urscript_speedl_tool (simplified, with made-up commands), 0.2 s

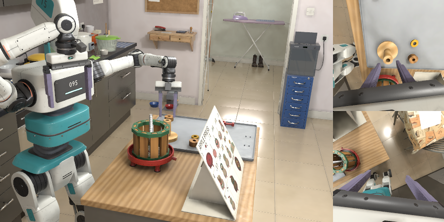R -323 419 1199, 0 100 0, -77 0 -63, 128. L 18 662 1701, -1 97 -26, 100 0 -5, 57. Base. Camera 1679, 1 35 94, 100 -2 0

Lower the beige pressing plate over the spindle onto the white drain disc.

right: speedl(in_tool([0.000, 0.000, 0.000, 0.00, 0.00, 0.00]), a=5)
right: rq_move(0)
left: speedl(in_tool([0.026, 0.000, 0.092, 0.00, 0.00, 0.00]), a=5)
left: rq_move(142)
set_base([0.000, 0.000, 0.00])
